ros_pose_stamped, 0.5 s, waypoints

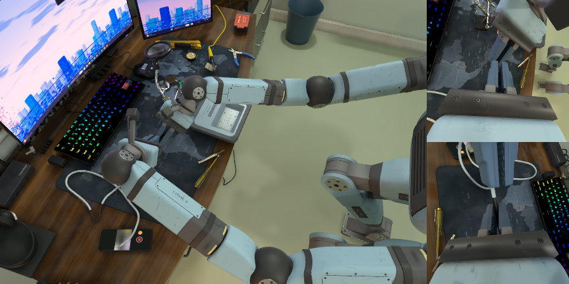R 821 154 123, 36 73 -59, 91 -13 39, 8. L 817 200 169, 4 -78 -62, -100 -5 0, 5. Camera 504 556 873, 19 -50 -85, -94 -35 -1
right_pose: {position: {x: 0.8212, y: 0.1538, z: 0.1232}, orientation: {x: -0.614, y: -0.646, z: -0.433, w: 0.136}}
right_gripper: {position: 0.0082}
left_pose: {position: {x: 0.8174, y: 0.2004, z: 0.1691}, orientation: {x: 0.653, y: -0.619, z: 0.316, w: 0.301}}
left_gripper: {position: 0.0050}

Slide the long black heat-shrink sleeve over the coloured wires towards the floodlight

right_pose: {position: {x: 0.8247, y: 0.0917, z: 0.0928}, orientation: {x: -0.615, y: -0.645, z: -0.432, w: 0.136}}
right_gripper: {position: 0.0062}
left_pose: {position: {x: 0.8175, y: 0.2004, z: 0.1696}, orientation: {x: 0.653, y: -0.620, z: 0.316, w: 0.301}}
left_gripper: {position: 0.0044}
